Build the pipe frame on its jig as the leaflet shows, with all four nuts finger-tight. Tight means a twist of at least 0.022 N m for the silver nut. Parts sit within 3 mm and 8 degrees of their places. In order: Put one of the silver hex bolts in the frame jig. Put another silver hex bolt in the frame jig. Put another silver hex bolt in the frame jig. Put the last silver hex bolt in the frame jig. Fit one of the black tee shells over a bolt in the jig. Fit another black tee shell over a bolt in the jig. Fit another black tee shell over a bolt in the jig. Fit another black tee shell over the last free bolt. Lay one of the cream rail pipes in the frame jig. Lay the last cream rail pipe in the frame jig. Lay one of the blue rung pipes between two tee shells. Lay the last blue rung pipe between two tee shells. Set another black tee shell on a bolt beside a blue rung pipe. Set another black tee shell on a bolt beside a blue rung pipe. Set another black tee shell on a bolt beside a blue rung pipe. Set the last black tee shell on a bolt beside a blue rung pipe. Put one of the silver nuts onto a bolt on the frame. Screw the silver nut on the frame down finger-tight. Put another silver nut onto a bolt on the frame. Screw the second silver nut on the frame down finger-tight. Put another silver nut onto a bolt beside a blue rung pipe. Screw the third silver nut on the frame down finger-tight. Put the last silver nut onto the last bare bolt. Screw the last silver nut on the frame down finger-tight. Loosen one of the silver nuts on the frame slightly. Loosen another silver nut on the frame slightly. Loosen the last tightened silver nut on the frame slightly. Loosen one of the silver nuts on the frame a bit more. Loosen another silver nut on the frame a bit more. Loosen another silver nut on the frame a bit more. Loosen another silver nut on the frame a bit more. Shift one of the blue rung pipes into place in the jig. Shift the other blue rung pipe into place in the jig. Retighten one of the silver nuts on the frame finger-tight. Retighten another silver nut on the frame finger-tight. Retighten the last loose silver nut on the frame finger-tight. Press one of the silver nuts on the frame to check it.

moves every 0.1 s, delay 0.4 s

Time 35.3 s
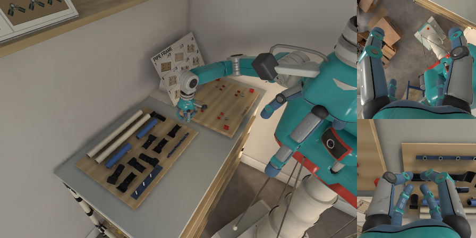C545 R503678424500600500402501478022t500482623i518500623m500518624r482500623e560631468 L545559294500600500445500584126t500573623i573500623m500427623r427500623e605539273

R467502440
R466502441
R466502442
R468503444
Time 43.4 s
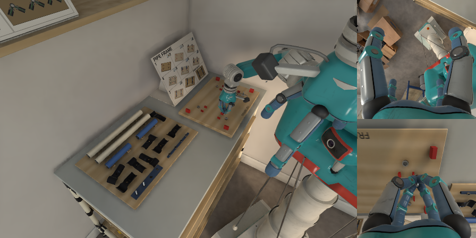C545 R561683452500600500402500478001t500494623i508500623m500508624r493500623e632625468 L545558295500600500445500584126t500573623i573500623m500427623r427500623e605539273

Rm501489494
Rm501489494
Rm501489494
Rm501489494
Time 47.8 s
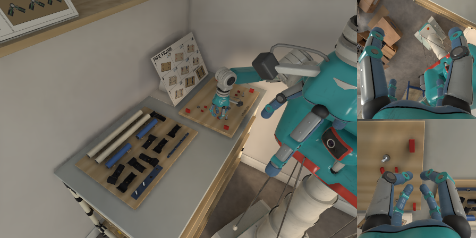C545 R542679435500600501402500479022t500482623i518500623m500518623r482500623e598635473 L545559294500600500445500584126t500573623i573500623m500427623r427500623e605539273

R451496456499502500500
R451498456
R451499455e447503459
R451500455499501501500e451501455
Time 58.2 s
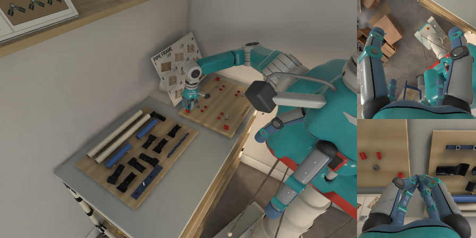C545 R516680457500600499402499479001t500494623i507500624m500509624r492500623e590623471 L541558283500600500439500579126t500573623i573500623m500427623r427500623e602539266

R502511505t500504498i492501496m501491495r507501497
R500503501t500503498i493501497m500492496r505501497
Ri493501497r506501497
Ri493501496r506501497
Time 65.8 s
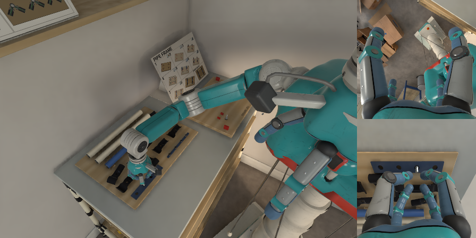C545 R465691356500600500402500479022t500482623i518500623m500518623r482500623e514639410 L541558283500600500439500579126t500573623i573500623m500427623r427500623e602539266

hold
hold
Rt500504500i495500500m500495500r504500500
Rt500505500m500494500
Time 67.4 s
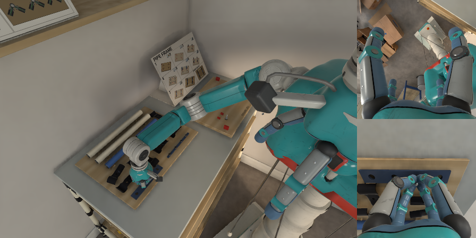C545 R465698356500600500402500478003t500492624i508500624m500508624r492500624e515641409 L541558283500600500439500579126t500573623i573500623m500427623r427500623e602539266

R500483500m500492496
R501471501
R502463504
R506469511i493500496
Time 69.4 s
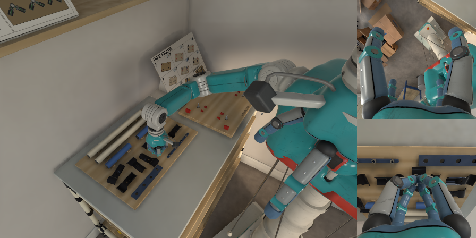C545 R482680388499600500402499478001t500493623i507500623m500507624r493500623e530631447 L541558283500600500439500579126t500573623i573500623m500427623r427500623e602539266

R535496559e558485527
R535497560e560489520
R534497560
R534498560e558497506
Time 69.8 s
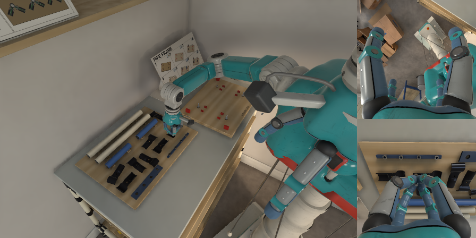C545 R496678414499600499402499478001t500493623i507500623m500507624r492500623e552621466 L541558283500600500439500579126t500573623i573500623m500427623r427500623e602539266

R533499560e557514496
R533499559e552522489
R535500559e545518487
R536501559e537512487
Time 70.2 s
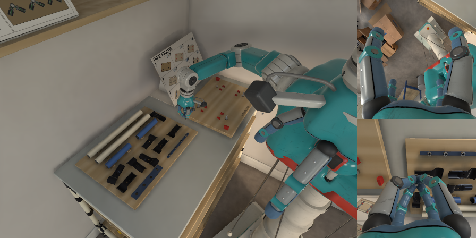C545 R511677441500600499403500478001t500493623i507500623m500507624r493500623e579617473 L541558283500600500439500579126t500573623i573500623m500427623r427500623e602539266

R535502559e528511488
R534503559e521505491
R533503559e514505493
R534503558e508502496
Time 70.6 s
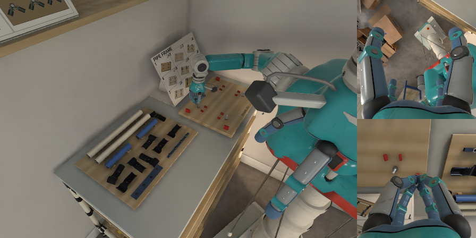C545 R525677468500600499402500478001t500493623i507500623m500507624r493500623e600625468 L541558283500600500439500579126t500573623i573500623m500427623r427500623e602539266

R533503558i491499495m501489494r507499497e502500499
R533502559e495499502
R532504557e489495506
R529506552e486491508
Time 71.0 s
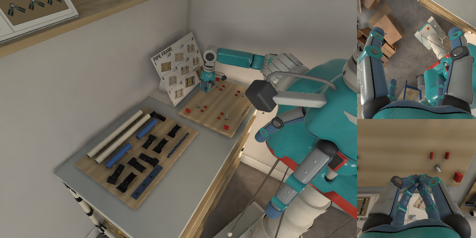C545 R540679494500600499402500478001t500493623i507500623m500507624r492500623e606627465 L541558283500600500439500579126t500573623i573500623m500427623r427500623e602539266

R520512535
R509517517
R502511506i491499495m501489494r508499496
R500503502
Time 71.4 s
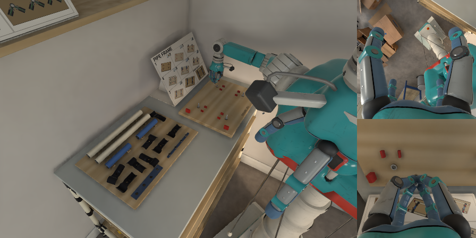C545 R554681520500600499402499478001t500493623i507500623m500507624r492500623e602625467 L541558283500600500439500579126t500573623i573500623m500427623r427500623e602539266

hold
hold
hold
hold
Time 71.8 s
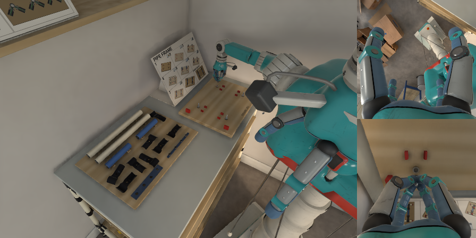C545 R558687527500600499402500478001t500493623i507500623m500507624r492500623e599626468 L541558283500600500439500579126t500573623i573500623m500427623r427500623e602539266

R500498499
R499499499
hold
hold
hold
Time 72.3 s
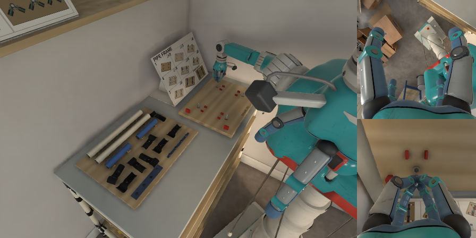C545 R558687527500600500402500478001t500493623i507500623m500507624r492500623e599626468 L541558283500600500439500579126t500573623i573500623m500427623r427500623e602539266

R501507500
R501516501
R500516500
R500510500
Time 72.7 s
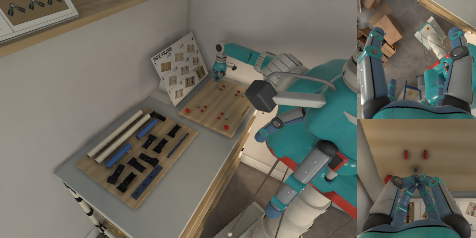C545 R558687527500600500402500478001t500493623i507500623m500507624r492500623e599626468 L541558283500600500439500579126t500573623i573500623m500427623r427500623e602539266

R501505500
hold
hold
hold
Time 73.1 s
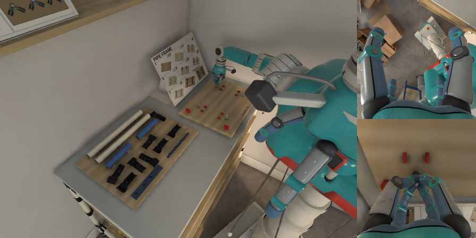C545 R558694527500600500402500478001t500493623i507500623m500507624r492500623e597628467 L541558283500600500439500579126t500573623i573500623m500427623r427500623e602539266

Rt500503499i496500498m500494497r504500498
Rt500501500i499500500m500499500r501500500
Rt500499500i502500500m500502500r498500500
Rt500497500i503500500m500503500r497500500
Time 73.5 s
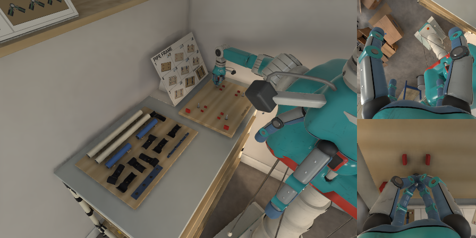C545 R558695527500600500402500478001t500493623i507500623m500507624r492500623e596629467 L541558283500600500439500579126t500573623i573500623m500427623r427500623e602539266

Rt500496499i504500499m500504499r496500499
hold
Rm500503500r498500500
Rm500502500
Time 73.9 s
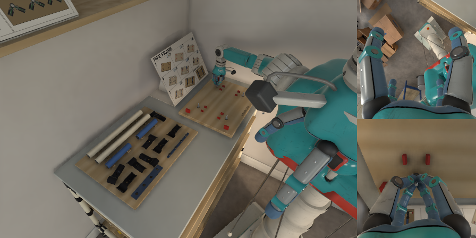C545 R558694527500600500402500478005t500491624i509500624m500509624r490500624e597629467 L541558283500600500439500579126t500573623i573500623m500427623r427500623e602539266

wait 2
Rt500494500i506500500m500505500r495500500
hold
Rr495500500
hold
R500491500
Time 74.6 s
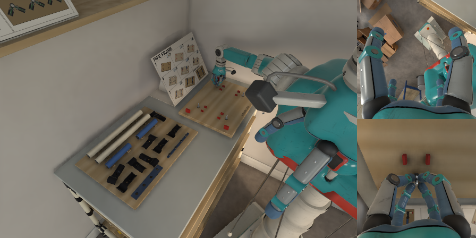C545 R558694527500600500402500478012t500488623i512500623m500513624r487500623e597629467 L541558283500600500439500579126t500573623i573500623m500427623r427500623e602539266

R501478500
R501470500
R500471500
R500479500
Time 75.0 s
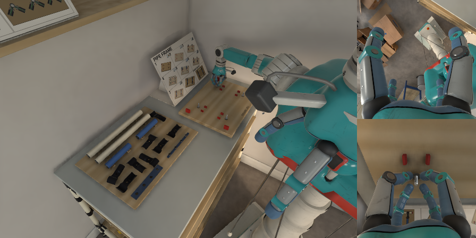C545 R558694527500600500402500478022t500482623i518500623m500517624r482500623e597628467 L541558283500600500439500579126t500573623i573500623m500427623r427500623e602539266

R500490500
hold
hold
Rm500501500
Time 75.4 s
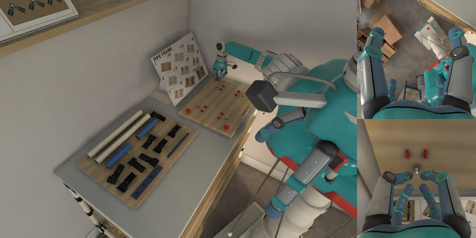C545 R558683527500600500402500478022t500482623i518500623m500517624r482500623e600624468 L541558283500600500439500579126t500573623i573500623m500427623r427500623e602539266

Rt500492503i511500503m500508502r488500503
Rt500475506i535500505m500526505r465500505
Rt500459503i556500498m500543502r444500498
Rt500458498i561500487m500546497r440500487
Rt500468495m500533495r458500485
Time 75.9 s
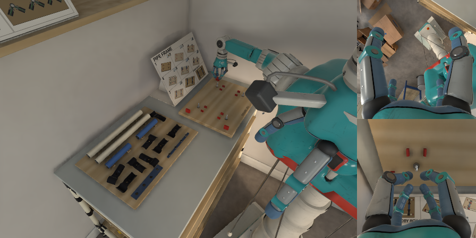C545 R558682527500600500402500478025t500480624i520500623m500519624r480500624e600623469 L541558283500600500439500579126t500573623i573500623m500427623r427500623e602539266

Rt500482495r477500488
Ri511500493r489500493
Rt500498499i508500494m500503499r491500493
R499498498t500505500i507500494m500497499
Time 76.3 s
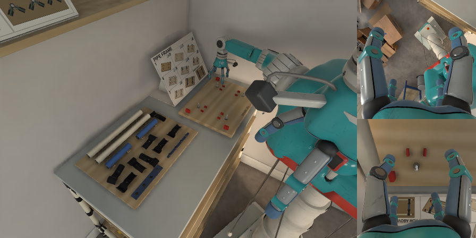C545 R558682527500600500402500478118t500434626i581500619m500565626r419500619e600623469 L541558283500600500439500579126t500573623i573500623m500427623r427500623e602539266

R493498489500499500500t500513500i505500496m500489499
R485497477500497500500t500512500
R475496464500495500500t500510500m500489500r498500498
R467496455500493500500t500507500m500488500
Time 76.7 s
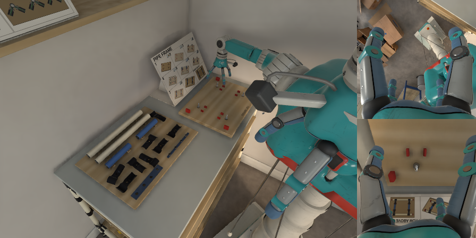C545 R558682527500600500402500478126t500428623i593500611m500571624r406500611e601623468 L541558283500600500439500579126t500573623i573500623m500427623r427500623e602539266

R463495450500493500500t500505500m500488500
R462495449499493500500t500505500m500489500
R462495448499493500500t500506499m500488498
R462494448499493500500t500507500m500488495e483513498
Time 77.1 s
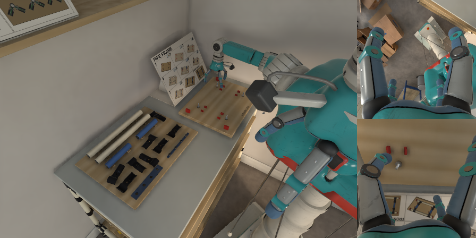C545 R548681512500600500404500471101t500442623i597500608m500557623r406500610e604627466 L541558283500600500439500579126t500573623i573500623m500427623r427500623e602539266

R463495449499493500500t500508500m500488492e479514498
R463495449500493500500t500508500m500487490e475512499
R462494449500493500500t500508497m500489492e471506502
R463494449499493500500t500508495m500496496e468497506
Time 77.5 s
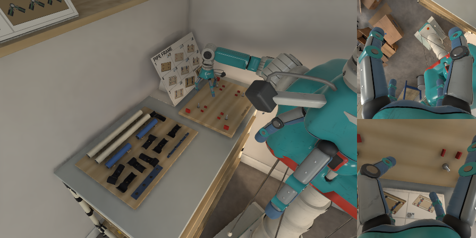C545 R531679488500600500408500461079t500449623i597500608m500542621r406500610e599632465 L541558283500600500439500579126t500573623i573500623m500427623r427500623e602539266

R463495449499492500500t500510492m500497499e464488510
R461496451499492501500t500512491m500498500e458490506
R455498460500492500500t500510495m500496499
R449500473500492500500t500507499i498500502m500487494r500500499
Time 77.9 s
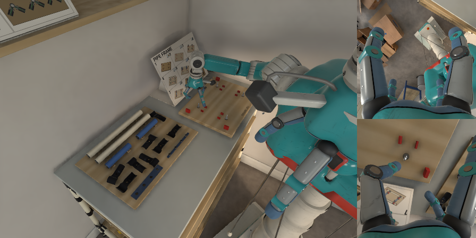C545 R515677465500600500413501451056t500460621i597500608m500529612r406500610e586634466 L541558283500600500439500579126t500573623i573500623m500427623r427500623e602539266

R445504496499492500500t500496502i499500500m500500499r498500498
R445509517499492501500t500499498m500503501
R451517526500493501500t500500497
R460524526500494501500t500501498i502500498m500500501
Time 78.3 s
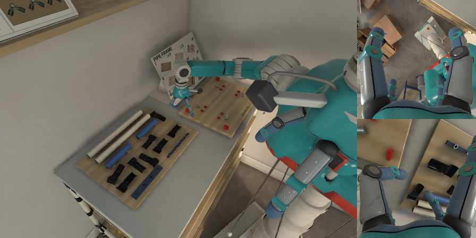C545 R495677447501600501419501441039t500472613i596500609m500524610r406500611e565631465 L541558283500600500439500579126t500573623i573500623m500427623r427500623e602539266

R477525517t500507497i501500499m500488494r499500499
R491522507t500501499i504500497m500501500r497500497
R499513502i502500498r498500498
R501504501500499500500t500498501r498500498
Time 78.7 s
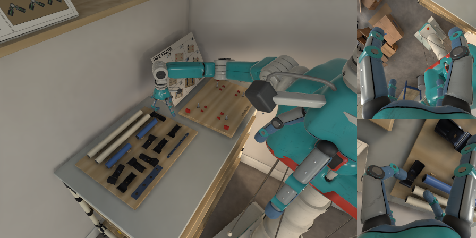C545 R473685455501600500426500433042t500471612i593500612m500526611r407500611e546630459 L541558283500600500439500579126t500573623i573500623m500427623r427500623e602539266

Ri503500497
Ri503500497
R501500500i506500495r498500498
R501511500500502501500
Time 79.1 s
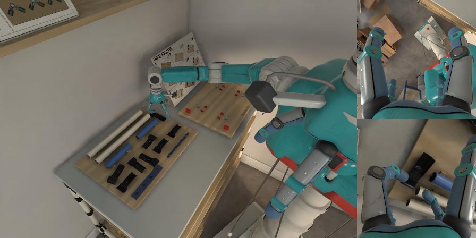C545 R471691457500600500427500432040t500473611i592500612m500526610r407500612e543632456 L541558283500600500439500579126t500573623i573500623m500427623r427500623e602539266

R501522499500503500500i503500497r498500498
R501523499500502500500i502500498
R501518499
R501509500i503500497
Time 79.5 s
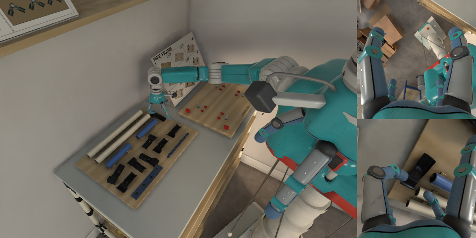C545 R471694457500600500427500432041t500472611i595500610m500527611r409500613e543633455 L541558283500600500439500579126t500573623i573500623m500427623r427500623e602539266

hold
hold
Ri502500498
hold
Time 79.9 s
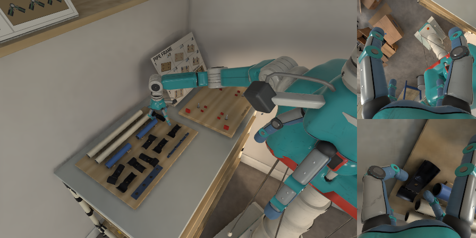C545 R471702457500600500425500434041t500472612i594500610m500527611r410500614e543636453 L541558283500600500439500579126t500573623i573500623m500427623r427500623e602539266

Rm500500501
hold
R501498500
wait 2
Rt500505500m500495500r494500495
Rt500506500m500494500
hold
Rt500504500m500494500r497500497
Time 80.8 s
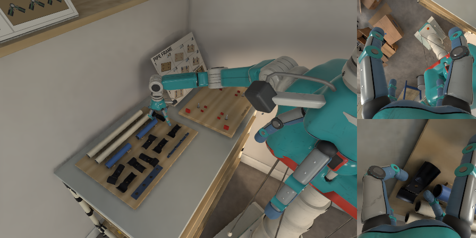C545 R471702457500600500425500434041t500472612i594500611m500527612r410500614e543636453 L541558283500600500439500579126t500573623i573500623m500427623r427500623e602539266

Rt500503500m500499500
Rt500503499m500500499
Rt500504499
Rt500504500
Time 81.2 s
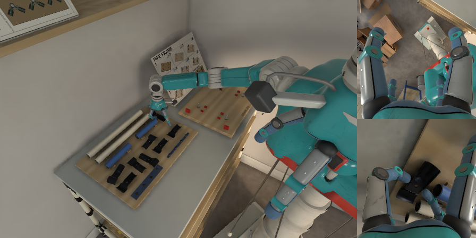C545 R471702457500600500425500434031t500478611i594500611m500523612r405500610e543636453 L541558283500600500439500579126t500573623i573500623m500427623r427500623e602539266

Rt500499500m500498499
Rt500501498i501500499m500493497r498500498
Rt500503496i499500501m500489494r501500501
Rt500504497i496500503m500492496r504500503
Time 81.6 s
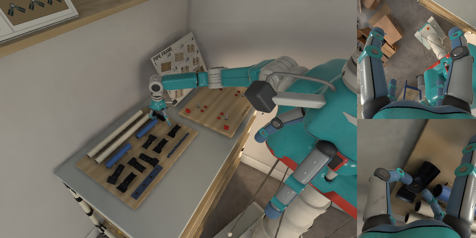C545 R471702457500600500425500434027t500482611i594500611m500523611r407500611e543636453 L541558283500600500439500579126t500573623i573500623m500427623r427500623e602539266

Rt500503498i495500504m500494497r505500504
Ri495500504r505500503
Ri495500504r504500503
Ri497500502r503500502
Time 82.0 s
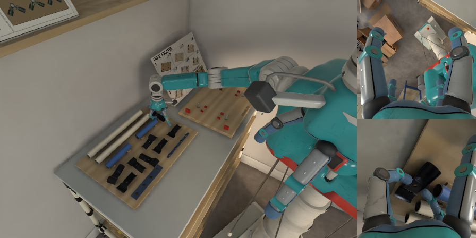C545 R471702457500600500425500434026t500481611i592500612m500521611r409500613e543636453 L541558283500600500439500579126t500573623i573500623m500427623r427500623e602539266

Rr504500503
Rr502500501
Ri498500501
Rr499500499
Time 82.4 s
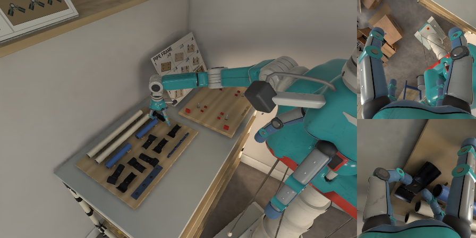C545 R471702457500600500425500434026t500481611i586500617m500521611r413500616e543636453 L541558283500600500439500579126t500573623i573500623m500427623r427500623e602539266

Ri497500502
R501493500
R501486500i497500501
R501476501i499500500
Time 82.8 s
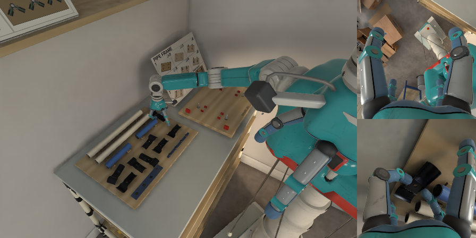C545 R471702457500600500425500434026t500481611i584500618m500521611r418500620e543636453 L541558283500600500439500579126t500573623i573500623m500427623r427500623e602539266

R501467501i499500500
R505461498t500504498i497500502m500494497
R512461493t500505497i495500502m500492496r497500498
R527471483t500506497m500491496
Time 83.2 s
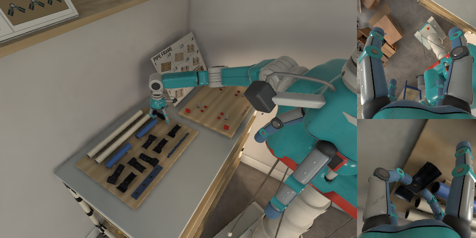C545 R472697457500600500425500433026t500481611i581500619m500521611r418500619e544634455 L541558283500600500439500579126t500573623i573500623m500427623r427500623e602539266

R541483475t500507496m500490495
R551491478i499500501m500488494
R554494489t500508495i499500501m500487492
R547497514e546501509
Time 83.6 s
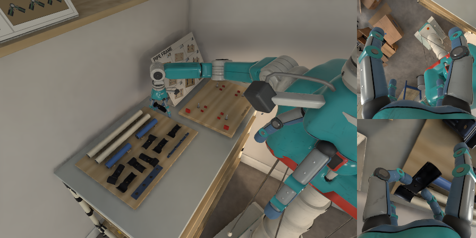C545 R478682453499600500425500433026t500481611i577500621m500521611r418500619e550629461 L540558283500600500439500579126t500573623i573500623m500427623r427500623e602539266

R536499537
R527500547r498500499
R521501547
R515500537
